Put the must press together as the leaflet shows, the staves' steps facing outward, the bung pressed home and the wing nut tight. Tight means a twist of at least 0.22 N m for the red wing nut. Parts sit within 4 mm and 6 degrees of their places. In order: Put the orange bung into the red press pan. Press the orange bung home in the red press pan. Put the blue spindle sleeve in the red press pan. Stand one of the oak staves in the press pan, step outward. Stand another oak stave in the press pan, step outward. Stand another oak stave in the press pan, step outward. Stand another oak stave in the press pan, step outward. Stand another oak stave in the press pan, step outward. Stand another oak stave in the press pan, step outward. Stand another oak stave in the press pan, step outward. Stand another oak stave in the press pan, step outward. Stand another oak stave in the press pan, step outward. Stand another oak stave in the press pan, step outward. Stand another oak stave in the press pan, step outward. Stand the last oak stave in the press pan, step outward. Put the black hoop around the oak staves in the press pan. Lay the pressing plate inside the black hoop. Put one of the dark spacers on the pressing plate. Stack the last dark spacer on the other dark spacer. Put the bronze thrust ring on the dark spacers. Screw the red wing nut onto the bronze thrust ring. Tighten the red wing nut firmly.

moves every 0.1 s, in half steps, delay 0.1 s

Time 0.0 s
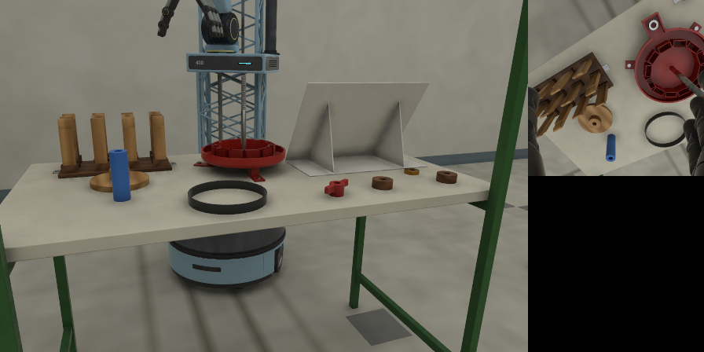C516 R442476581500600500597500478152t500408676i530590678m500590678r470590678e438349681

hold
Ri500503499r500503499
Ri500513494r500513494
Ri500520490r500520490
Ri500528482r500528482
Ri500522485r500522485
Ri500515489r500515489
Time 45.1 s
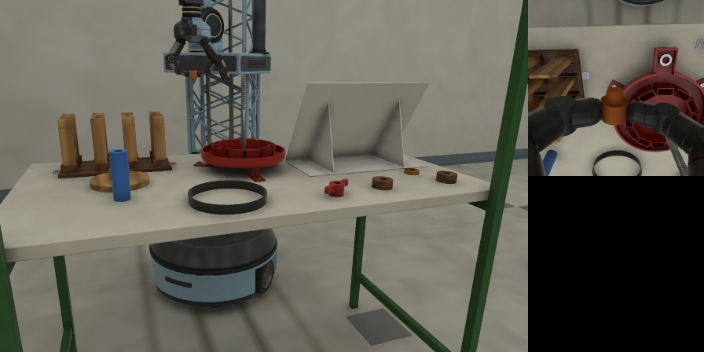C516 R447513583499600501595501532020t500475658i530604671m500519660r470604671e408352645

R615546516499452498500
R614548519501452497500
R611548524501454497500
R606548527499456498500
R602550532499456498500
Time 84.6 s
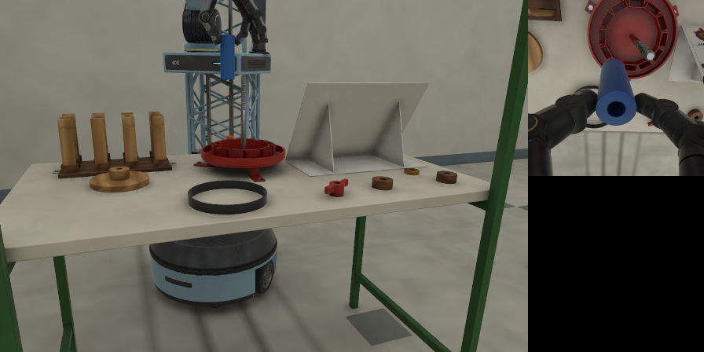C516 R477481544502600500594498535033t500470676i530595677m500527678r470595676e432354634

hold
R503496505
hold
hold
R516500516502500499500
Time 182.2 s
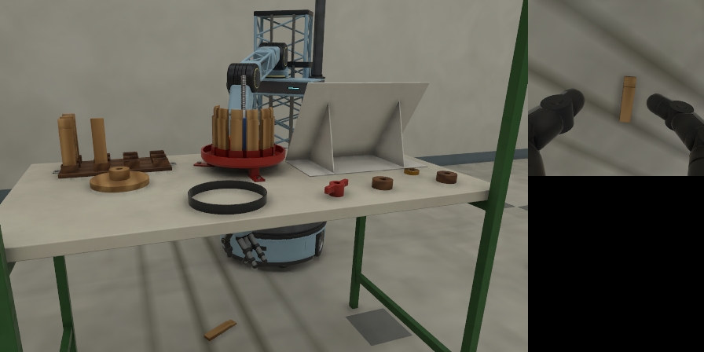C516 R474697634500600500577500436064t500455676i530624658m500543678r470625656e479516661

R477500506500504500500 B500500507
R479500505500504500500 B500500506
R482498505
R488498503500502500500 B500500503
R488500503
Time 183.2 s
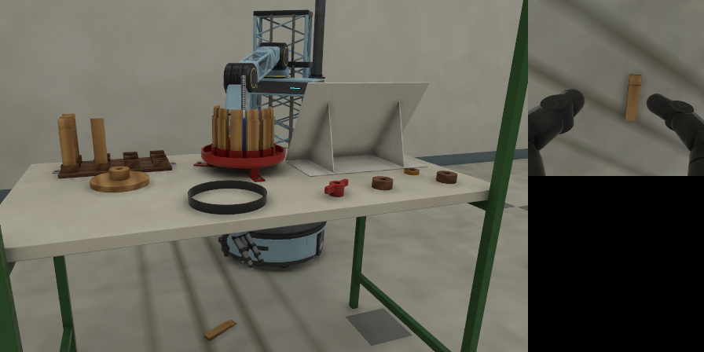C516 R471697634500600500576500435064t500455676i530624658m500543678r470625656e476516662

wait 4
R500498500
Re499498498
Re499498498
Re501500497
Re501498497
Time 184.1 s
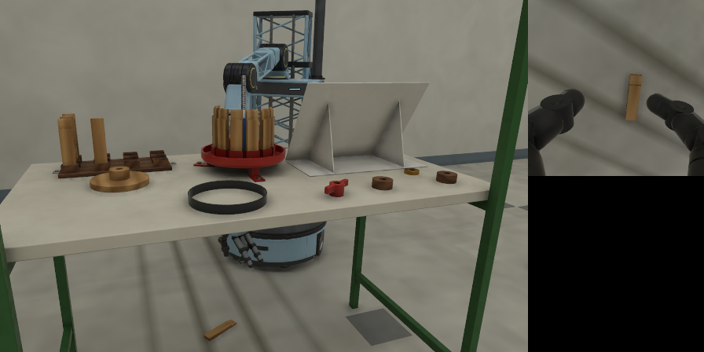C516 R471697634500600500576500435064t500455676i530624658m500543678r470625656e476516662

Re498500497
Re498498497
Re498500497
Re501498497
Re501500497
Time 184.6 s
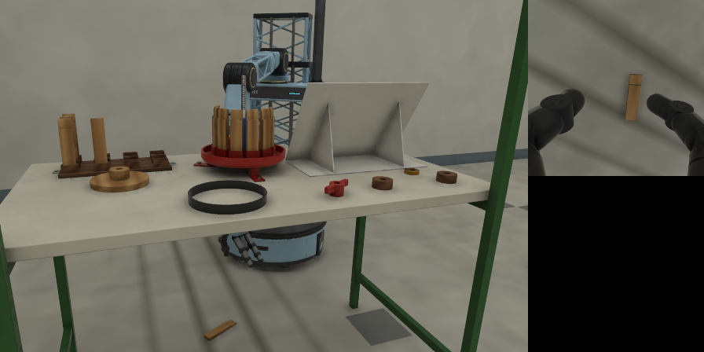C516 R471697634500600500576500435064t500455676i530624658m500543678r470625656e475515661

Re501498497
Re499498496
Re501498497
Re501496497
Re499498498
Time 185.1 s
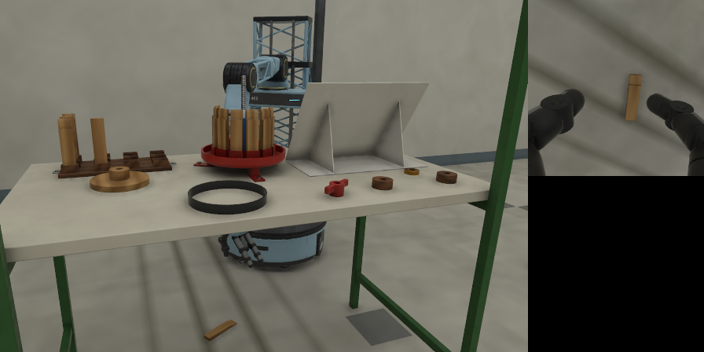C516 R471697634500600500576500435064t500455676i530624658m500543678r470625656e476515660

Re497500499
hold
R500498500e499498503
Re503500501
Re501502502
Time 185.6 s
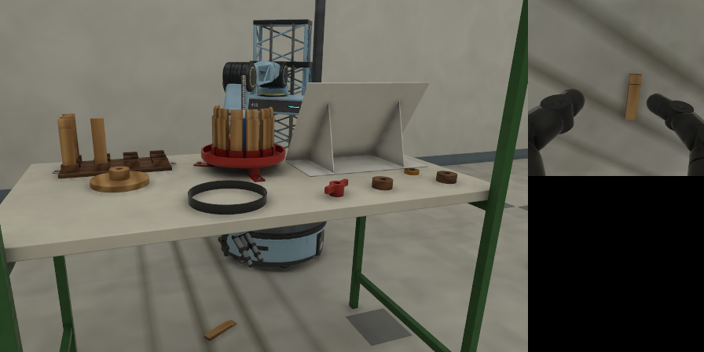C516 R471697634500600500576500435064t500455676i530624658m500543678r470625656e475515660

Re499500503
Re498500504
Re501502504
Re503500505
Re502502506
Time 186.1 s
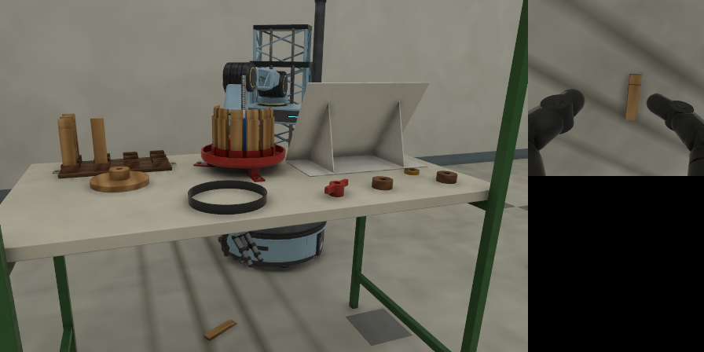C516 R471697635500600500576500435064t500455676i530624658m500543678r470625656e475515661

Re502502506
Re500502507
R500500500e500504507
Re501504509
Re504504509
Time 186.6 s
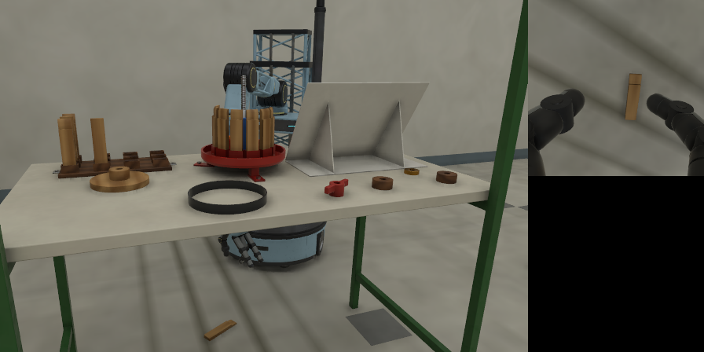C516 R471697634500600500576500435064t500455676i530624658m500543678r470625656e476516663

Re504504509
Re502504511
Re501504512
Re502504513
R500500500e503506512
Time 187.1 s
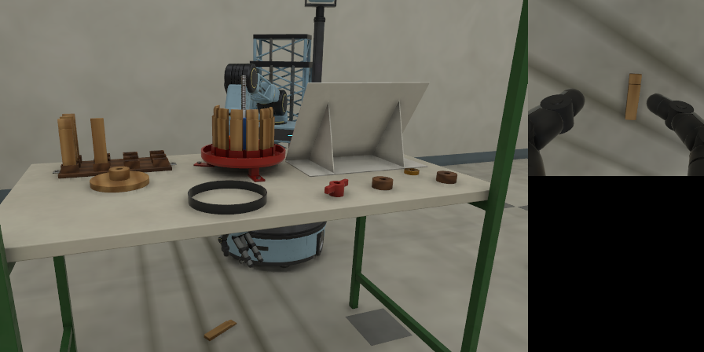C516 R471697634500600500576500435064t500455676i530624658m500543678r470625656e476516665

Re503506512
Re503506512
Re502506513
Re503506515
Re503506515
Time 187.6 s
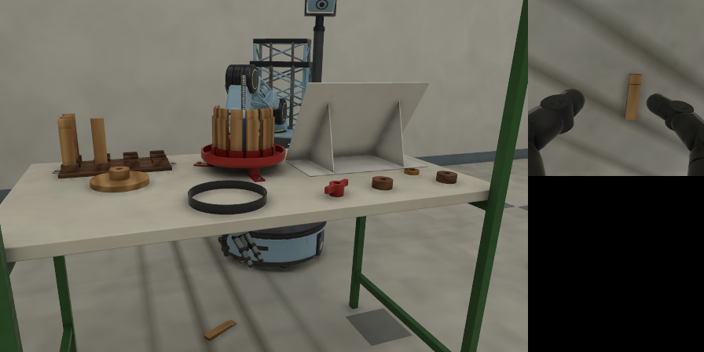C516 R471697634500600500576500435064t500455676i530624658m500543678r470625656e477517669

R500502500e503508515
Re503508515
Re504508517
Re505508518
Re504508517
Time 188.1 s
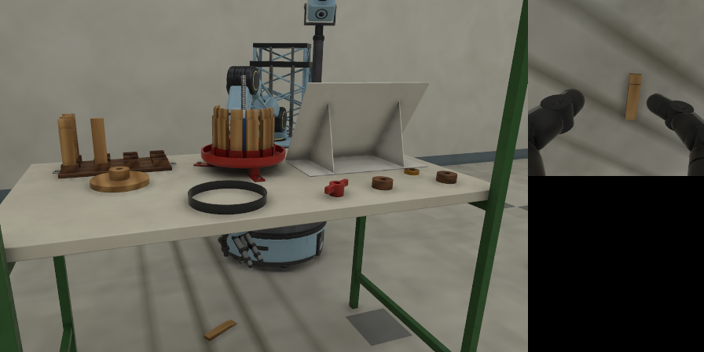C516 R471697634500600500576500435064t500455676i530624658m500543678r470625656e478519673

Re503506515
Re502506513
Re503508512
Re502506511
Re502506511
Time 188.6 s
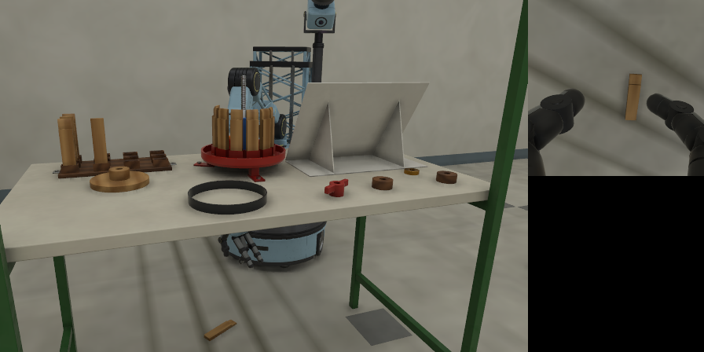C516 R471697634500600500576500435064t500455676i530624658m500543678r470625656e479520676

hold
R500502500e502506506
Re502504506
hold
Re501504504
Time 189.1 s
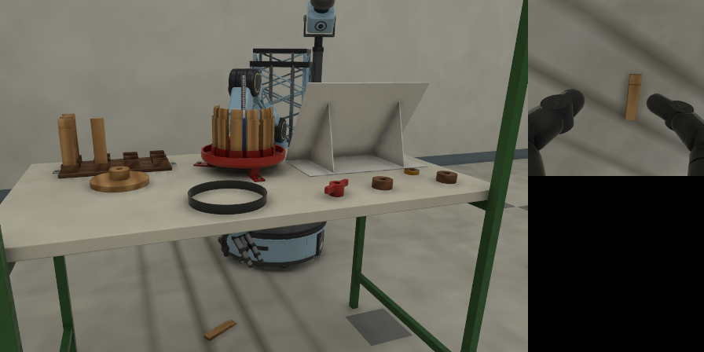C516 R471697634500600500576500435064t500455676i530624658m500543678r470625656e479521679

R500502500
hold
hold
hold
R497526485
R493552468
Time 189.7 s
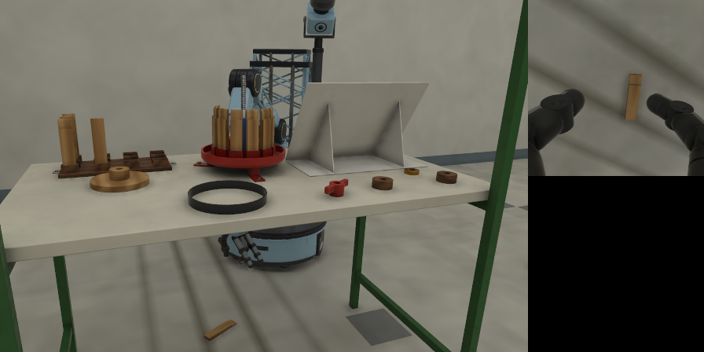C516 R471697634500600500576500435064t500455676i530624658m500543678r470625656e479522679

R491580455
R491588448
R491596444
R489596442
R489596442
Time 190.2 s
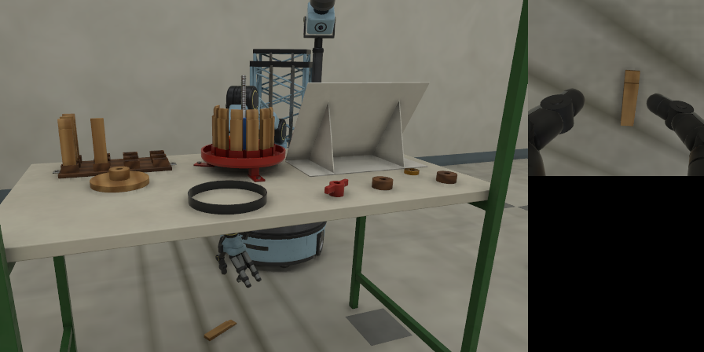C516 R469715623500600501576500435064t500455676i530624658m500543678r470625656e477541670

R491596444
R491596444
R490592446
R491576455
R494556466
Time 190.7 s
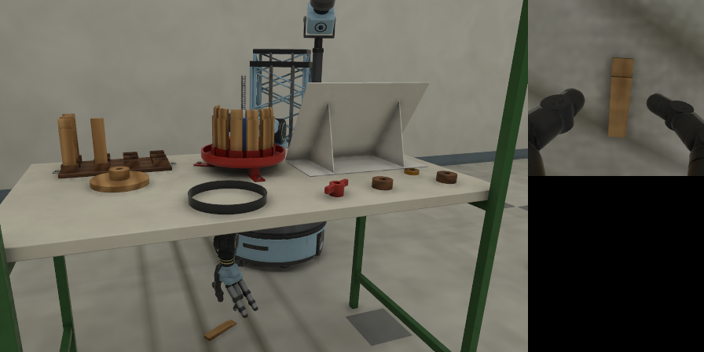C516 R466739609500600501576501435064t500455676i530624658m500543678r470625656e476568662

R495530479
hold
hold
R501500502498498501500
hold
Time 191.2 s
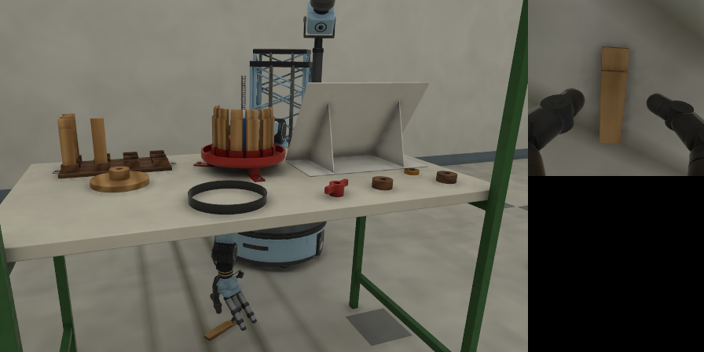C516 R465747604500600500576500435064t500455676i530624658m500543678r470625656e476578661

hold
Rt500497501m500503501
Rt500486504m500514503
Rt500469504m500531503
Rt500459500m500536500
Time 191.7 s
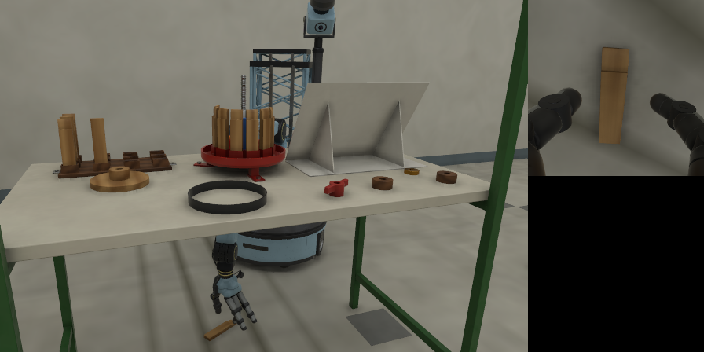C516 R466747605500600500576500436079t500448678i530624658m500551681r470625656e476577661

Rm500534496
hold
Rt500488496
hold
Rt500496498m500501500
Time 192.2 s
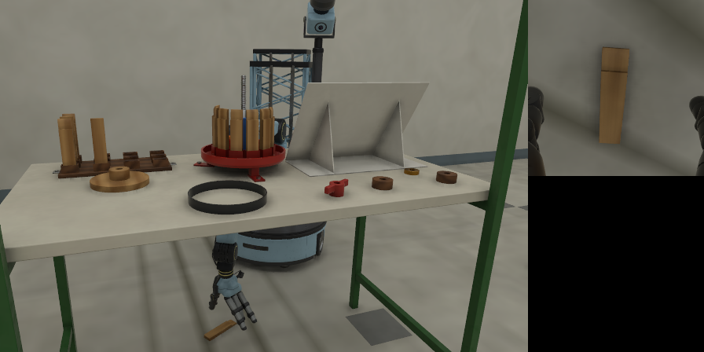C516 R466747605500600500576500436152t500410677i530624658m500590678r470625656e476577661

R500502500t500502499m500496500
R500506500t500506500m500492500
R500510500t500509500m500489500
R498512501t500510500m500490500
R498512501t500510500m500490500
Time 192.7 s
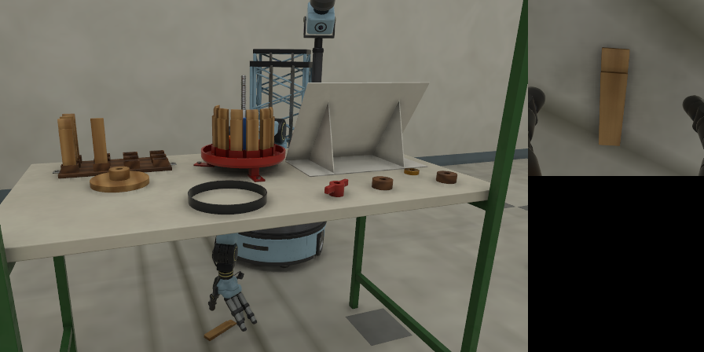C516 R466748605500600500576500436141t500415676i530624658m500580678r470625656e476578661

R500512500t500508500m500490500
R500510500t500507500m500489500
R500512500t500506499m500489500
R498512501t500507499m500488500
R500512500t500507499m500488500
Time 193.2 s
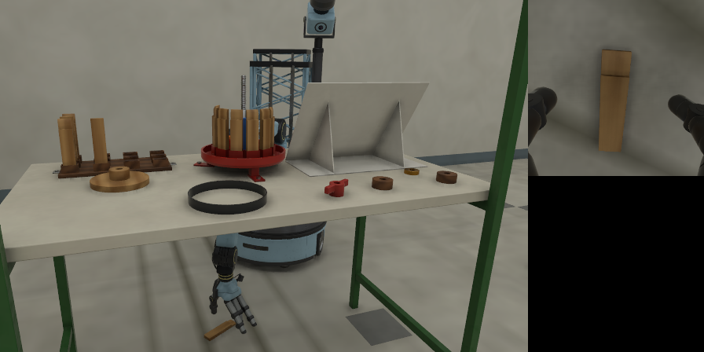C516 R465751605500600500576500436114t500427676i530624658m500564678r470625656e476581660

R500512500t500508500m500488500
R500512500t500509500m500489500
R501512502t500509500m500489496
R500510500t500509500m500488491
R500512500t500510500m500488486
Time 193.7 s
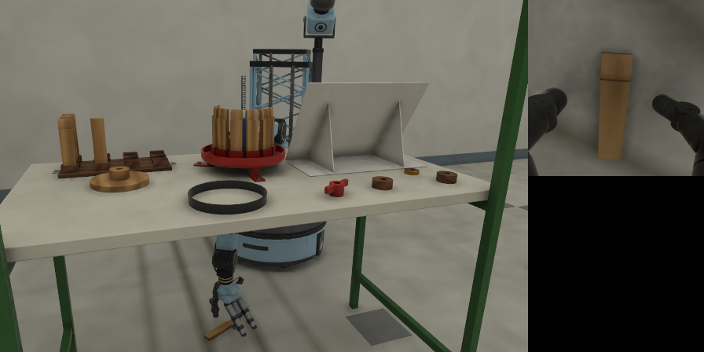C516 R465754605500600500576500436085t500438676i530624658m500546676r470625656e476584660

R498512501500502500500t500510500m500489486
R498512501t500510500m500496493
R498512501t500509496m500497496
R500514500t500510491m500499498
R500516500t500511486m500499498
